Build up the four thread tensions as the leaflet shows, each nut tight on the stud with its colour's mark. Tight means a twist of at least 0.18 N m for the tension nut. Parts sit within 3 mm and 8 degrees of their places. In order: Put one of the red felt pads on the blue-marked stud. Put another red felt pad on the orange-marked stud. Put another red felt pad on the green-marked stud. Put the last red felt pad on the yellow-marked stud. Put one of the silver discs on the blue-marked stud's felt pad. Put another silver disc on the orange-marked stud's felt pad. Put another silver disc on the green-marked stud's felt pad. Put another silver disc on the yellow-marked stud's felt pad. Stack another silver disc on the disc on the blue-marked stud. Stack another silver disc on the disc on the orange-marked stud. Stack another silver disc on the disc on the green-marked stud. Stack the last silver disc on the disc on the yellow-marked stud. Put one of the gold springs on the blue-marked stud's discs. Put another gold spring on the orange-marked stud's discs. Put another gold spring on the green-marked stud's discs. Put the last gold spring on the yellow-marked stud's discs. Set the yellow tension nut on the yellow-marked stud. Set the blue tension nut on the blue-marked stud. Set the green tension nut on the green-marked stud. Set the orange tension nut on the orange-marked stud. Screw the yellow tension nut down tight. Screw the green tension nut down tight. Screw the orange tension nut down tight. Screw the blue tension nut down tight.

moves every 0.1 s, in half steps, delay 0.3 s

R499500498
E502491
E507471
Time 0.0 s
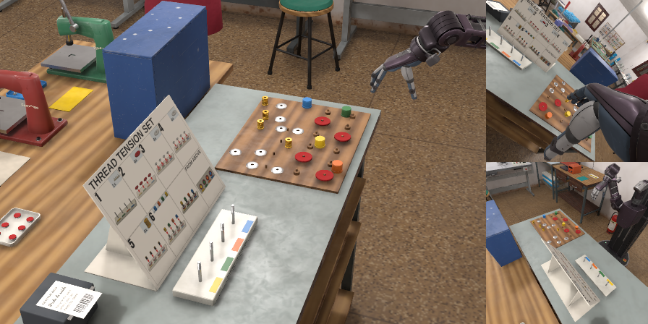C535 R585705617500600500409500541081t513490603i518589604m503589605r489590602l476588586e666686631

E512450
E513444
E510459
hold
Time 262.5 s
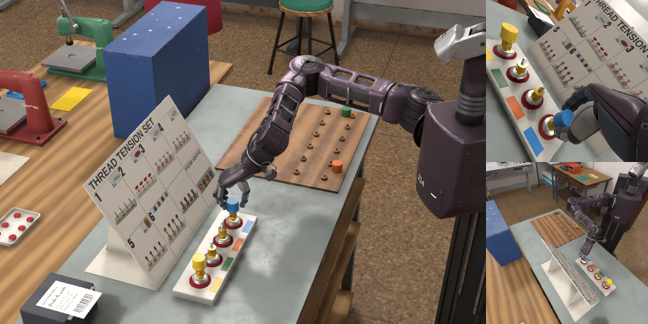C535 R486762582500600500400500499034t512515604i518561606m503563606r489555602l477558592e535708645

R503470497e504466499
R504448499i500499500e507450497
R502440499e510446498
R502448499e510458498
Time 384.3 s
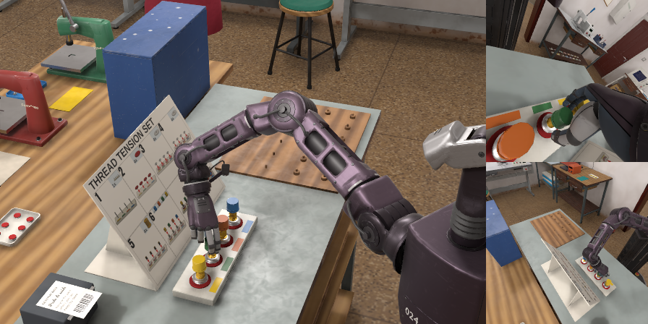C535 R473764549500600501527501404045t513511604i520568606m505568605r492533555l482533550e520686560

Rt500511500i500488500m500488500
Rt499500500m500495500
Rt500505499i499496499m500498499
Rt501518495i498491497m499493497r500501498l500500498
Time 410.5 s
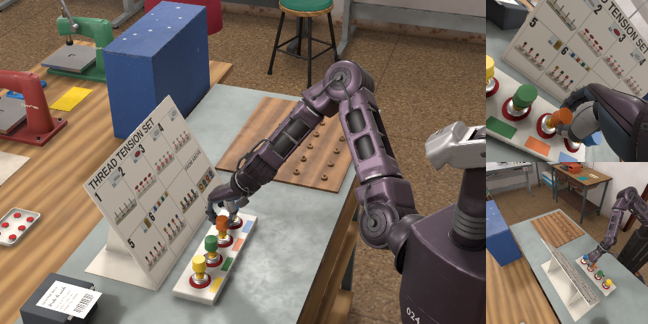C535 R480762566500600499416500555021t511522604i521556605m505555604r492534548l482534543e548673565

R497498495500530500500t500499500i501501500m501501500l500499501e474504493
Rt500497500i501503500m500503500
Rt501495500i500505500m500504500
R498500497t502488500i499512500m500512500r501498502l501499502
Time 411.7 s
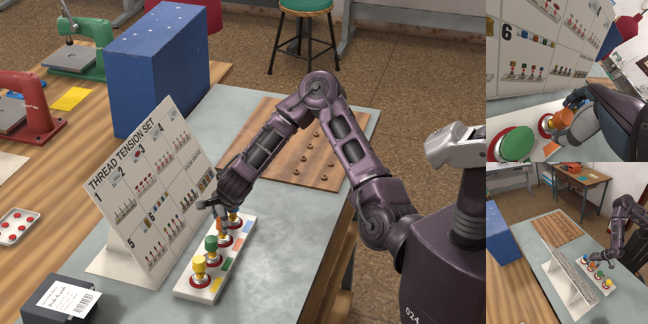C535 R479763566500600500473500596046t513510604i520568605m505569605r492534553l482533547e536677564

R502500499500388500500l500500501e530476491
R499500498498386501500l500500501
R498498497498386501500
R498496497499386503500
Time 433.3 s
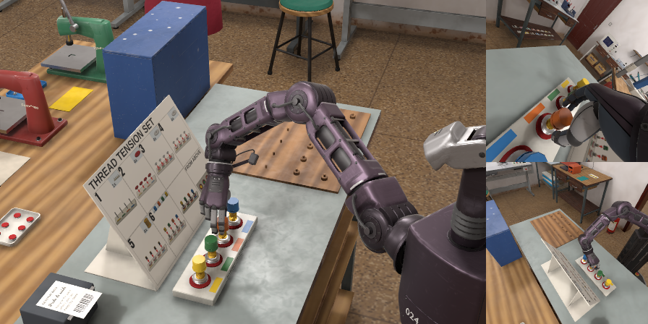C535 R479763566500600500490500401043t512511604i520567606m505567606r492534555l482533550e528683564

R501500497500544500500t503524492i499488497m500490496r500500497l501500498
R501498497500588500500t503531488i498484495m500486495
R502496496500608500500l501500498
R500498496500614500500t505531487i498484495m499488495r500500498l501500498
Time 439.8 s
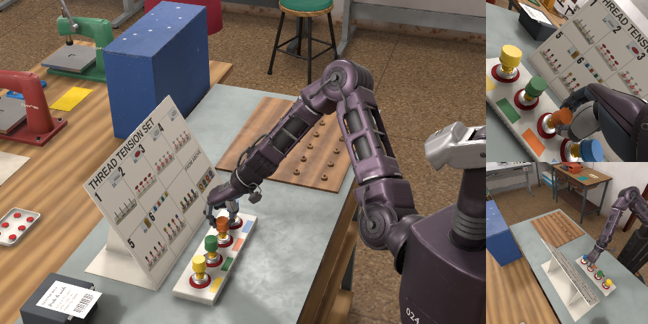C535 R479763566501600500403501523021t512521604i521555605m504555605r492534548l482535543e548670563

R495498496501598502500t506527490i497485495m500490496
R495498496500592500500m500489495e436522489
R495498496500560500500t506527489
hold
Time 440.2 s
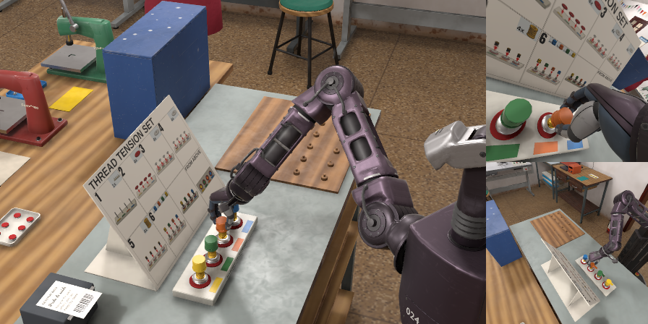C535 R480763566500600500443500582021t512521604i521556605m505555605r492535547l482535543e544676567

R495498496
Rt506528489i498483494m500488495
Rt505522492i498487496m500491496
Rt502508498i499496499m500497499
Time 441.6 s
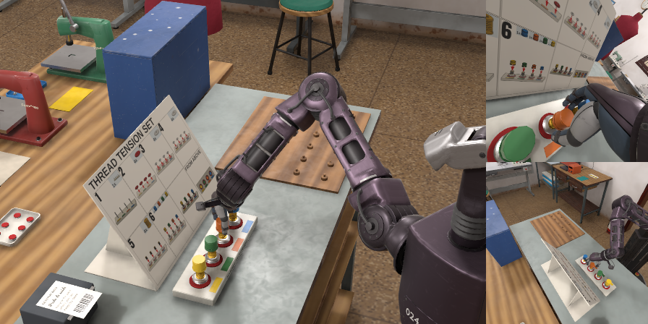C535 R479763566500600500475500597046t512510604i520568606m505570605r491534552l482533547e536679565

hold
Rr500500501
hold
R501500497500494500500r500499501
R499498498500456500500
R500498500500414500500
R503498498500392500500e558468501
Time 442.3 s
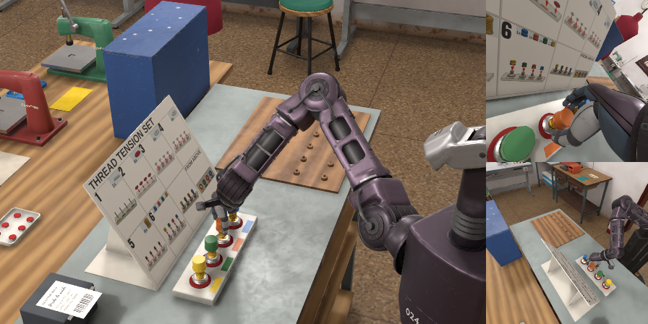C535 R479763566500600500475500597046t512510604i520568606m505568605r491535555l482533550e536679565

R503498498500388500500
R501498497500388500500
R499498498501388502500
R499498498499390503500
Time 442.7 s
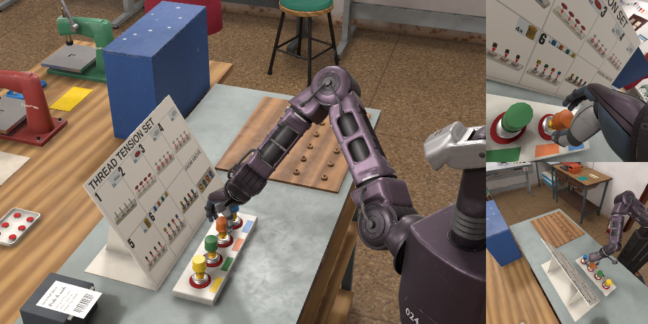C535 R479763566500600500430500571046t512510604i520568606m505568605r491534556l482533550e544675565

R501498497498386501500e455494481
R502500496499388498500
R503500498501390497500
R502500499500390500500
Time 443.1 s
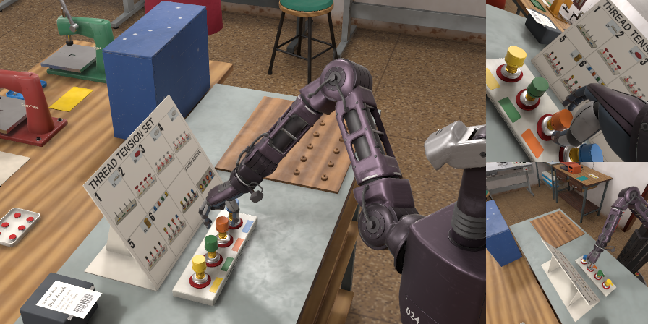C535 R479763566500600501400500498046t512510604i520568606m505568605r491534556l482533550e546670562

R501500497500388500500
R501502497499390498500
R501500497499398498500
R502500499500434500500
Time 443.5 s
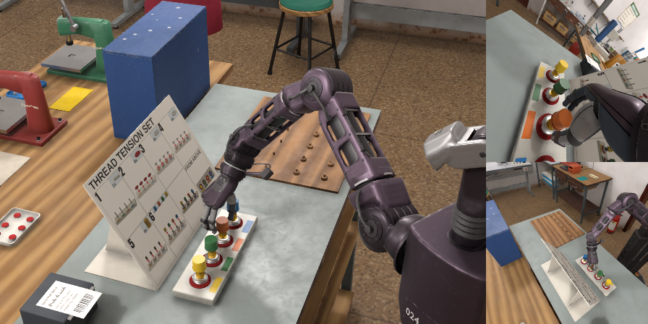C535 R479763566500600500434500425046t512510604i520568606m505568605r491534556l482533550e536675562

hold
hold
Rt500506500i500494499m500494500
Rt500512500i500488499m500488500
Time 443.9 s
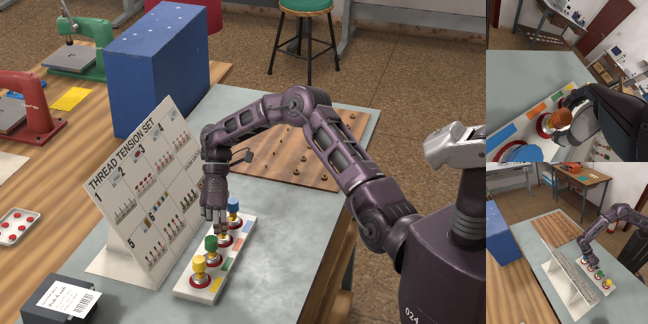C535 R479763566500600500497500400046t512510604i520568606m505568605r491534556l482533550e527684563

Rt500512500i500488500m500488500
Rt500510500i500491500m500495500
Rt500498500i500496500m500495500
Rt501509497i499496498m500495498r500500499
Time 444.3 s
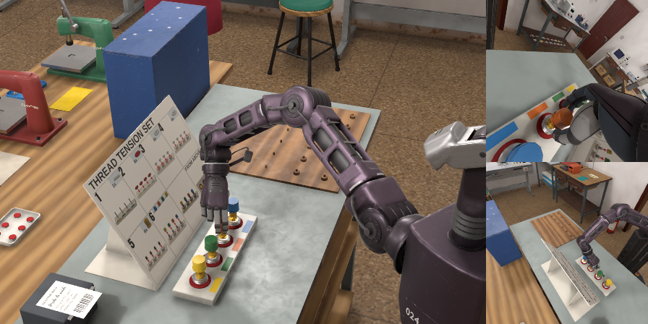C535 R479763566500600500498500400035t512515604i520562605m505562605r491534556l482533550e527685563

Rt503522493i498490497m500490496r500500497l500500498
Rt504532487i498486495m499487493
R501498497500506500500t504530488m499487494l501500498
R500498496500536500500t504530488i497484495m499486494r500500498l501500498
R500498496500572500500i497484495r500500498
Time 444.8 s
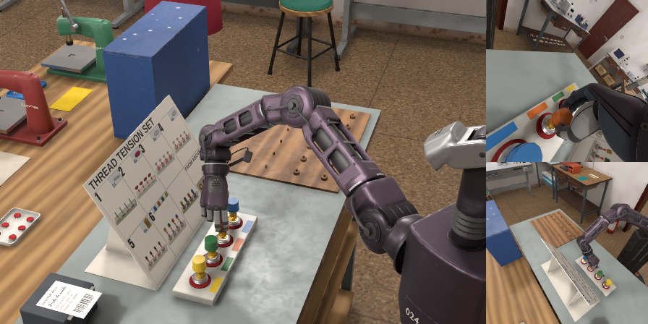C535 R479763566500600500498500400022t512521604i520556605m505555605r491534554l482533549e527685563

R501498497500588500500r500500498l500500498
R499498498500592500500
R498498497500592500500t507531487r500500498l500500498
R498498497500592500500
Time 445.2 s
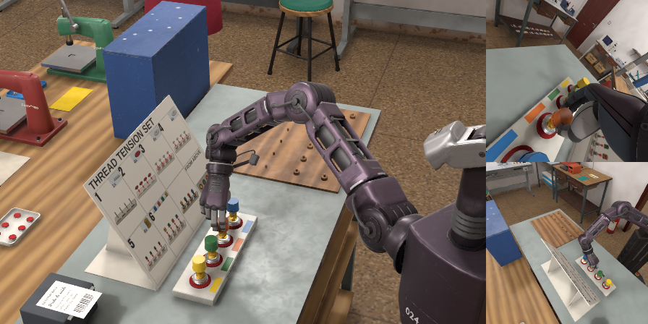C535 R479763566500600500472500404021t511521604i520555605m504554604r492534552l483533547e530681563

R499498498500592500500t509530488i498487495r500501498l500501498
R499498498503586501500t511528489i498488496m500487495
R499498498503554501500t513527490i497489496m501488495r500501499
R499498498500520500500t514525491r500501499l500501499
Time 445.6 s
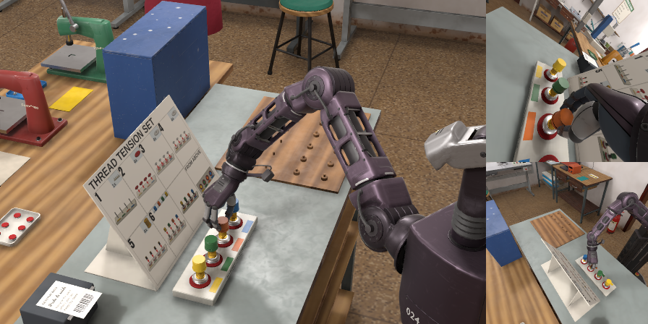C535 R479763566500600499413500451020t506522604i520554605m504555605r492533549l482533544e541671562

Rt515524492i497490497m500488495
Rt516523492m499489495r500501499
Ri497490497
Rt516522493m500490496r500501499
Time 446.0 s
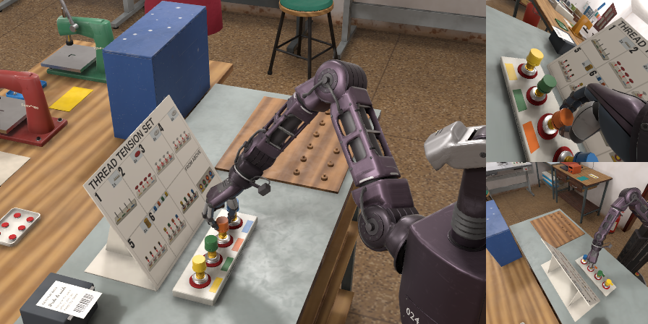C535 R479763566500600500402500481020t505522603i521554605m505555605r492535548l482534543e544669562

R498498497502520499500t516522493
R498498497502554499500t517522492
R500498496500558500500
R501498494500534500500
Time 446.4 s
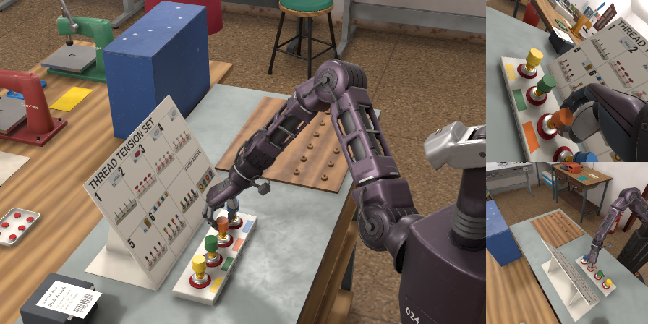C535 R479763566500600499402500481020t506522604i521555605m504555605r492536547l482535543e544669562

Rt513524491i497489496
Rt512527489i497487495m499487494
Rt512528489
Rt507515496i498493498m500493497
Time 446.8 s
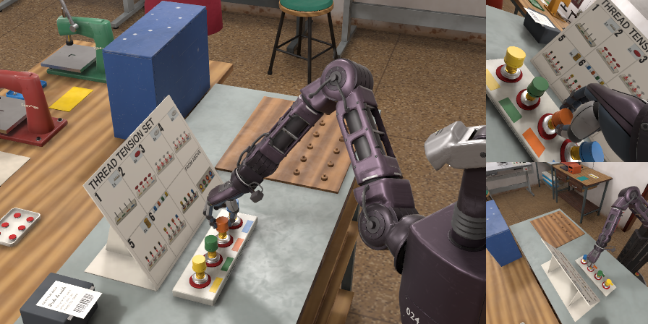C535 R479763566500600500401500511021t511521604i521555605m505555605r492536547l482535543e547670563

Rt500499500i500501500m501500500
Rt500498500i500503500m501502500
Rt501496500i500505500m500504500
Rt502491500i500511500m500510500r500500501l500500501
Rt502490500i499511500m500511500r500498505l501498502
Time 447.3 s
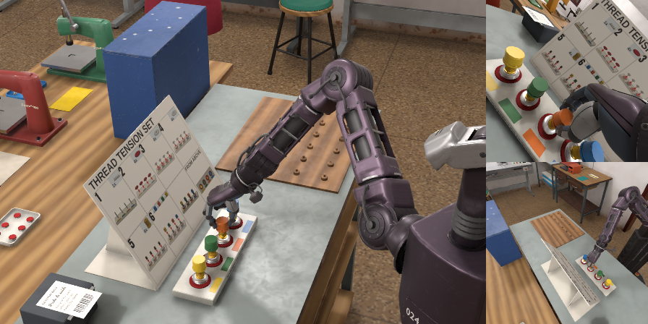C535 R479763566500600500401500512024t510519604i521556605m505556605r492536547l482535543e547670563

Rt501494500i499507500r500499504l500498504
Rr500498504l500499503
Rt501501500r500499504
Rr500500504l500500503
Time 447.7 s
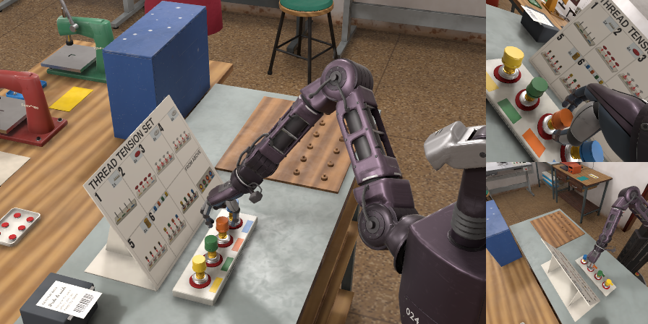C535 R479763566500600500401500513044t512510604i521567605m505567605r492535550l482534544e547670563

R499488498l500500502
R499470498
R505456511r500500501l501500502
R513450532500498500500
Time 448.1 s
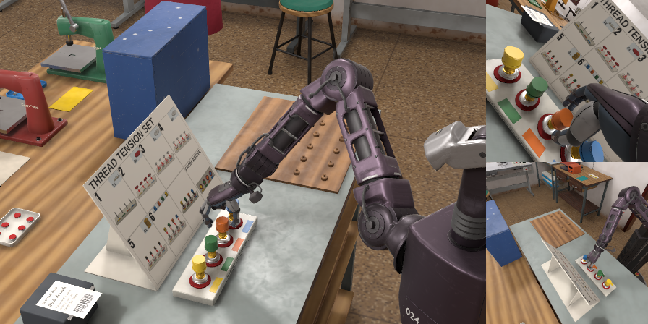C535 R479763566500600500401500513045t513511604i520568605m505569605r492534554l482533548e547670563

R521460551
R525478562500498500500
R522494557500498500500
R516504544500498500500
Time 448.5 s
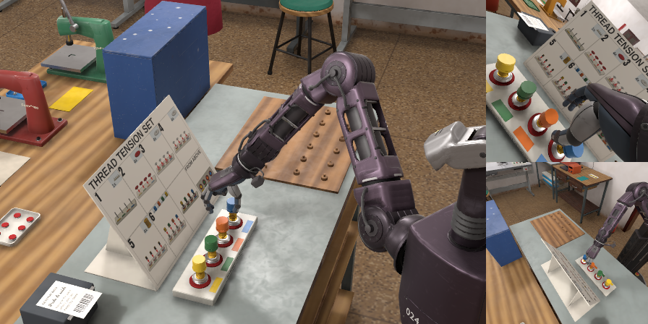C535 R481754571500600500401500512045t513511604i520568605m505569605r492534556l482533550e546662556

R510504527
R505502508
hold
hold
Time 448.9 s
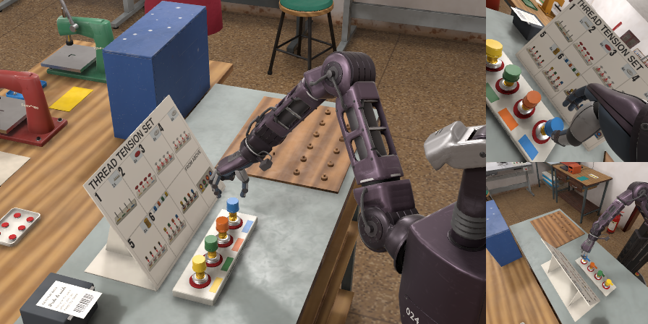C535 R485753582500600499401500510045t513511604i520568605m505569605r492534556l482533550e546661555

R499498498
R499506498
R499522498
R501534497
R501536497
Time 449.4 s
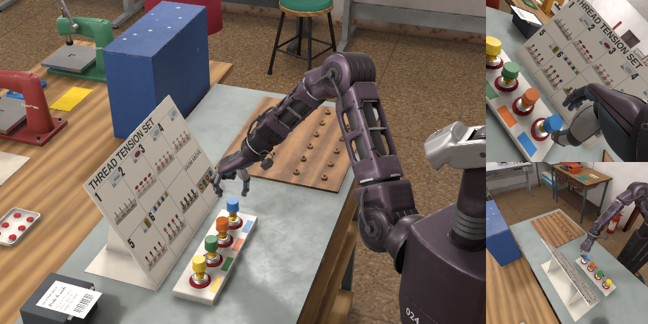C535 R485753583500600500401500510045t513511604i520568605m505569605r492534556l482533550e546662556

R501530497
R501520497
R501508497502480499500
R498502497500444500500
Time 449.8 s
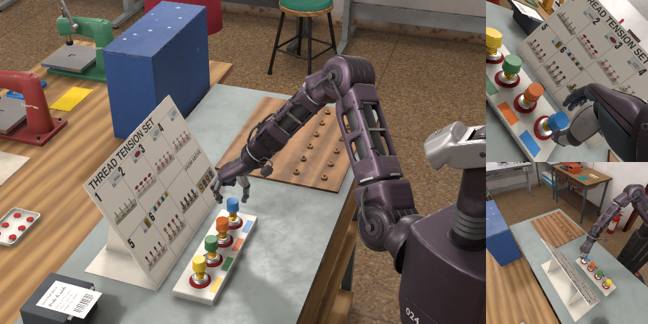C535 R485760583500600500401500510045t513511604i520568605m505569605r492534556l482533550e548667561

R498500497500420500500e473526513
R502500499500412500500
R502500499500410500500
R501500497500412500500
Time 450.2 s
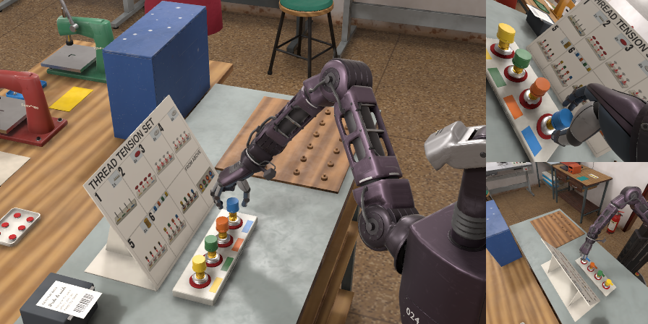C535 R485762583500600500401500484045t513511604i520568605m505569605r492534556l482533550e544671563

R500500496500412500500
R500498496500412500500
R501498497499432498500t500512500i500488500m500488500
R501500497499462498500
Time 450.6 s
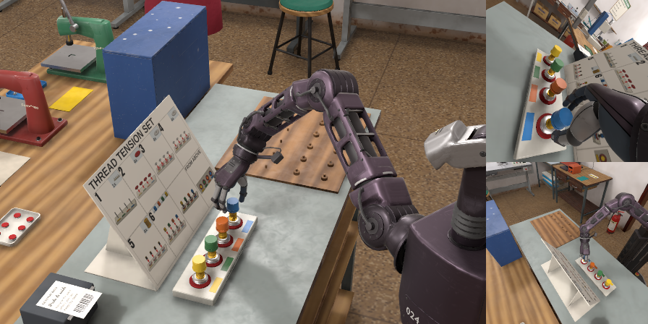C535 R485762583500600500426500433045t513511604i520568605m505569605r492534556l482533550e539677566

R501500494500486500500t500511500i500489500m500488500
R501498494500494500500t500503499i499498499m500499499
R501498497500520500500t501513497i499495498m500497498r500500498l500500498
R499500498500564500500t502522493i498491497m500493496
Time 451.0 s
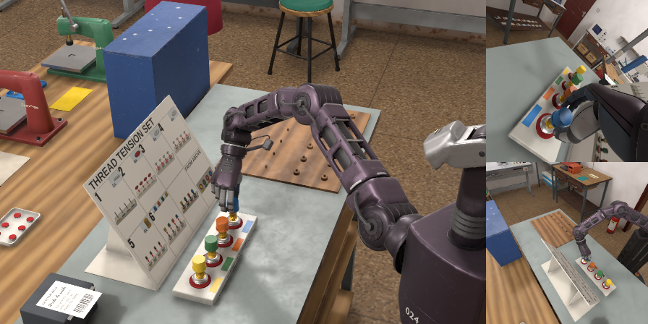C535 R485762583500600500467500406028t513519604i520559605m505560605r492534556l482533550e533685567

R500498496500598500500r500500497l500500498
R500496496500610500500t503523492i498488497m500491497l500500498
R498498497500608500500t504526490i498486496m500490497r500500498
R498498497501610502500t505529488i498485495m500488496r500500498l501500498
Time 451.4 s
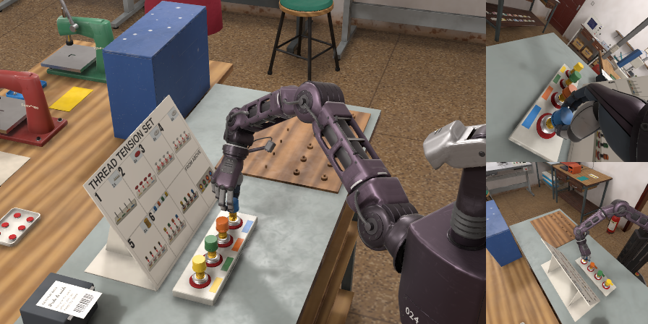C535 R485762583500600500450500413023t512521604i520557605m505556604r492534554l482533549e535682567

R498498497501608502500t505530487r500500498
R498498497500608500500r500500498l500500498
R498498497500608500500r500500498
R498498497500608500500e525518517
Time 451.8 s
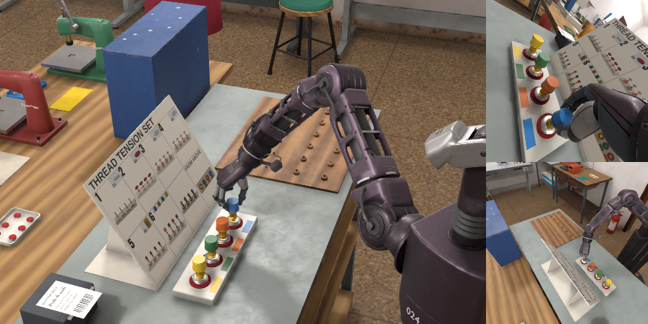C535 R486762583500600500403500476022t512521604i520556605m505555604r492534552l482533547e545671563

R498498497500608500500t505529488r499501498l500501498
R496498498500608500500
R496498498500608500500t504528489i498486496
R496498498500608500500
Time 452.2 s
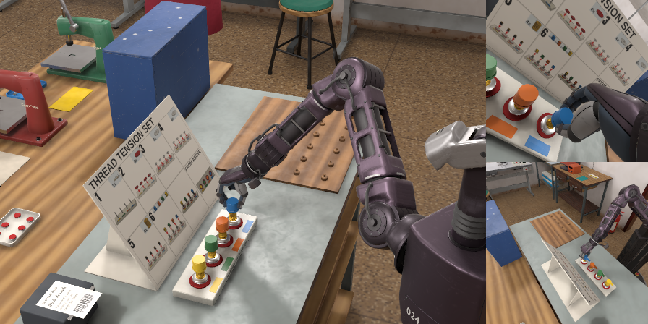C535 R486762583500600500415500553021t512522604i520556605m505556605r492534549l482533545e553671565

R498498497502586499500t502514496i499493498m500494498
R498498497502546499500t501500500i499500500m500499500
R498498497500516500500t501498500i499502500m500502500
Rt501496500i500504500m500504500
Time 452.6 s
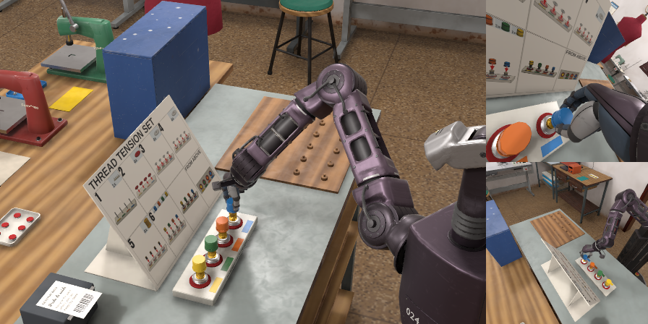C535 R486762583500600500479500598021t512522604i521556605m505556605r491535548l482534543e544675566

Rt501490500i500511500m500511500r500500502l500500501
Rt501490500i500512500m500512500r500500503l500499503
R499500498t501494500i499507500m500507500
Ri499501500r500499505l500499504
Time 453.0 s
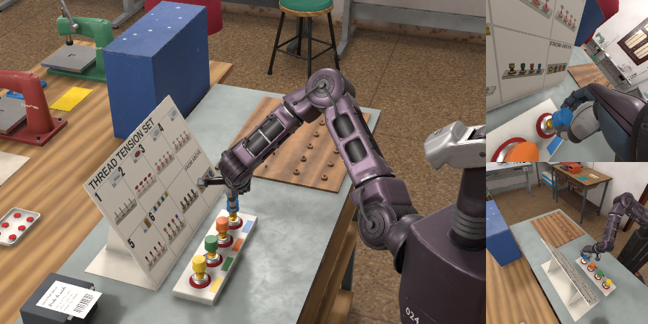C535 R486762583500600500500500600027t512519604i520559605m505558605r491535548l482534543e540677565

R499500498500476500500
R499498498500434500500i500499500r500500504l501500503
R502498499500402500500r500500502
R503498498500390500500
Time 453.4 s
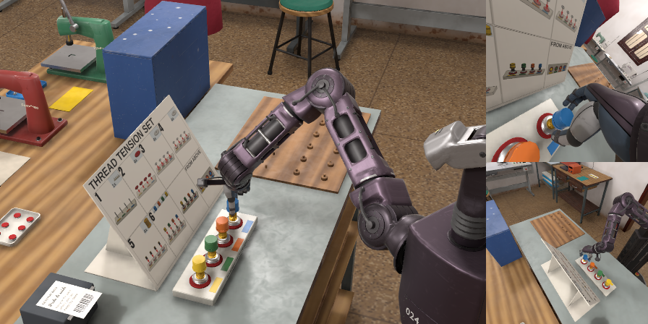C535 R486762583500600500500500600046t513510604i520569605m505569605r491534552l482533546e540677565

R501498497498390501500l500500501e548482498
R501500497498388501500
R499498498501388502500
R498498497501390502500e455484479
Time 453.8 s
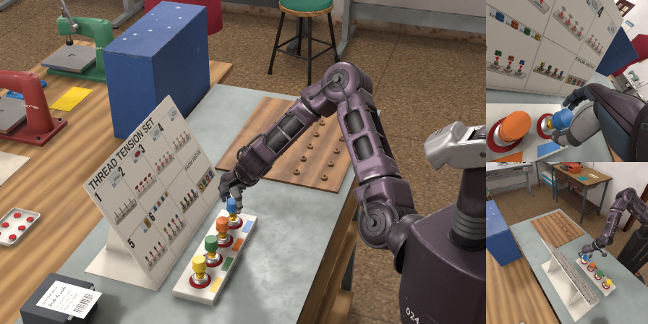C535 R485762583501600500442500582045t513510604i520568605m505569605r491534556l482533549e550673566

R498498497500390500500
R502500496499390498500
R502500499499390498500
R502500499500390500500
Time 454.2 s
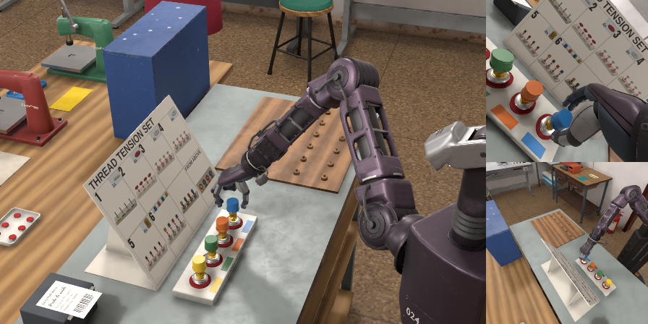C535 R485762583500600501401499514045t513510604i520568605m505569605r491534556l482533550e549669562

R501500497500390500500
R501500497499390498500
R501500497499414498500t500513500i500488500m500488500
R501500497499454498500
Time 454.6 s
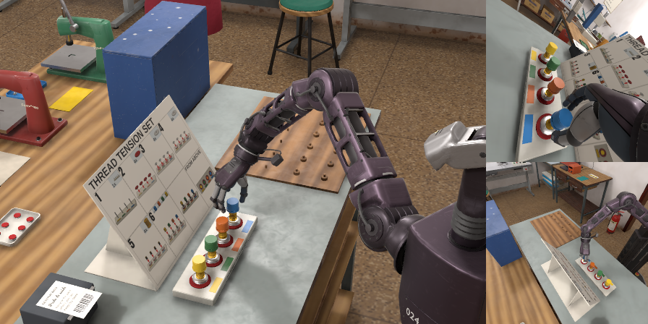C535 R485762583500600501422500437045t513510604i520568605m505569605r491534556l482533550e539676564

R501500497500484500500t500511500i500489500m500488500
R501500494500494500500t500498500m500495500
R500500496500520500500t500504499i500497499m500499499
R499500498500566500500t502519495i499492497m500494497r500500498l500500498
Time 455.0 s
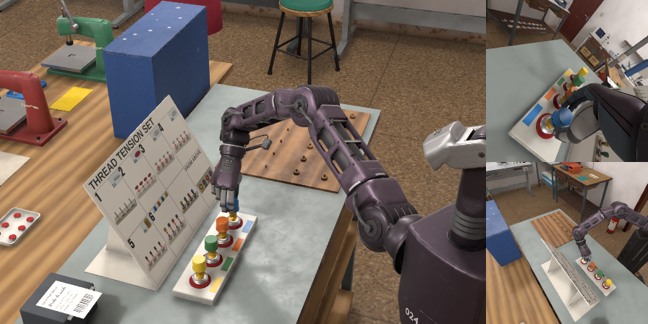C535 R485762583500600500471500404028t513519604i520559606m505560605r491534556l482533550e531686567

R501498497500600500500t503531489i498487496m500489495
R501498497500610500500t504532487i498486495m499488495r500500497l501500498
R500498496500610500500t506532487i497484495m499486495l501501498
R500496496501610502500i497483494m499486494r500500498
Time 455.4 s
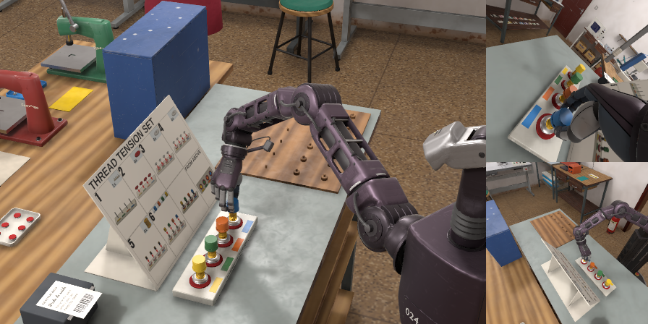C535 R485762583500600500454500411024t512519604i520556605m505556605r491534555l482533550e534683566

R497498495501612502500r500500498l500500498
R497498495500612500500t506529489i498485495m500489495r500500498l500500498
R498498494500610500500t506526491i498487496m501491497r500500498
R498498494500610500500t506524492i498488496m501492497r500500498l500500498e542526528
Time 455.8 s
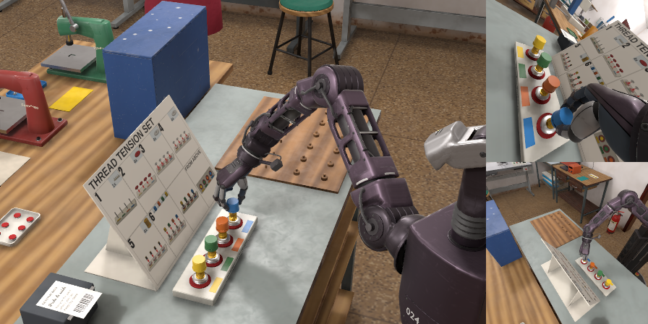C535 R485762583500600500404500472021t511521604i520555605m504554605r492534552l482534547e544671563

R498498494500610500500t506522493i498489497m501493498r500501498
R497498495500610500500t505519494i498489497m500493497r500501498l500501498
R496498493500610500500t504518495i498490497
R494498494500610500500t504517495m500494497r500501499
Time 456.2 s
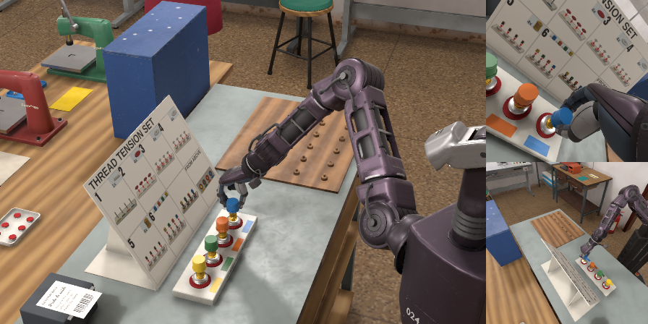C535 R486762583500600500414500552022t511521604i520556605m505555605r492533550l482534545e554671565

R495500496503588501500t502509498i499495499m500497499
R497500495503548501500t501500500i501500500m501500500r500500501l500499501
R495498496500516500500t501498500i500502500m500502500
Rt501496500i500504500m500504500
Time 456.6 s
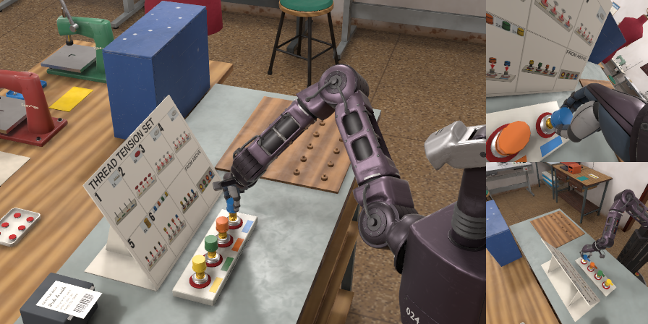C535 R486762583500600499478501598022t512521604i520556605m504555605r492535548l482535543e545677567

Rt501491500i500510500m500510500r500500502l500500501
Rt501491500i500510500m500512500r500500503l501499502
Rt500494500m500508500r500500503l501499504
Rt500498500m501502500r500500503
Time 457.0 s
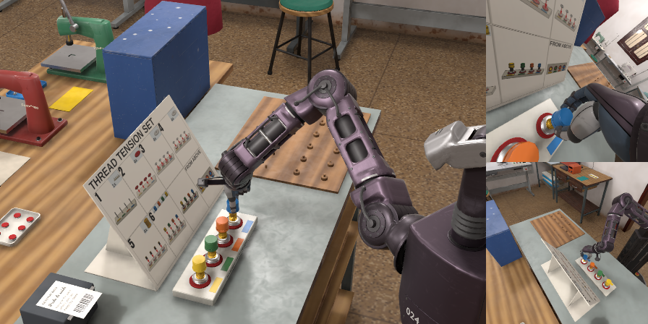C535 R486762583500600500500500600028t512518604i520559606m505558605r492535549l482534544e541679567

Rr500500503
R501500497500476500500l500500501
R501500497500434500500r500500502l500500502
R502498499500404500500
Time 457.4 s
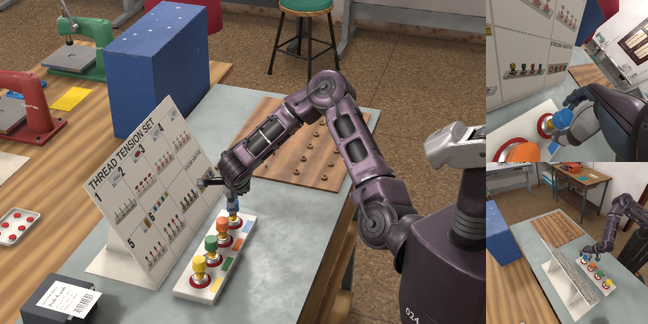C535 R485762583500600500500500600046t512510604i520568606m505569605r492534552l482533547e540679567

R502496499500394500500
R501498497500392500500r500499501
R500500496498392501500e522474486
R499498498499392503500
